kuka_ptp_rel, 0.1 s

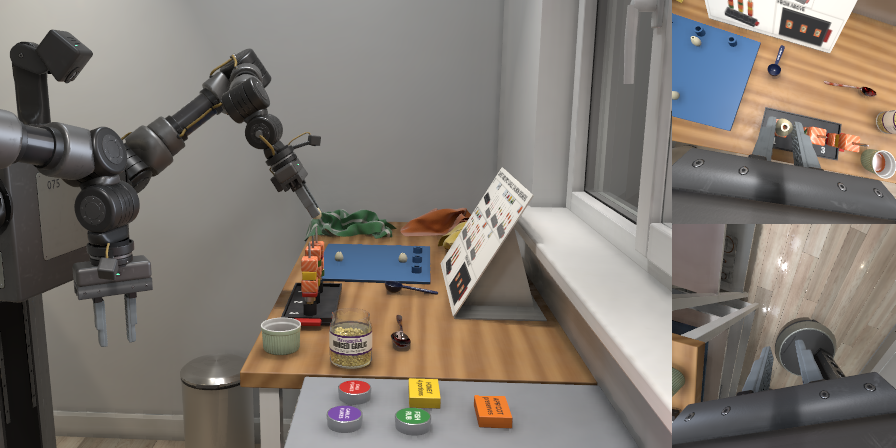R joints 125 41 -115 134 -72 18 45, 400 -268 102, 0 0 -100, -71 -71 0, 32. L joints 138 39 -121 126 -73 -2 6, 529 306 203, 51 12 -85, 24 -97 0, 23. Torso joints 656. Base. Camera 1056 -1172 511, -30 93 -21, 95 31 0

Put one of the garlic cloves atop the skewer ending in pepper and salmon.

R: PTP_REL {A1 0.02, A2 -0.05, A3 0.03, A4 0.04, A5 0.01, A6 0.01, A7 0.09}
L: PTP_REL {A1 -0.60, A2 0.11, A3 -0.14, A4 0.42, A5 0.15, A6 -0.82, A7 0.36}
L: GRIP(19.3)
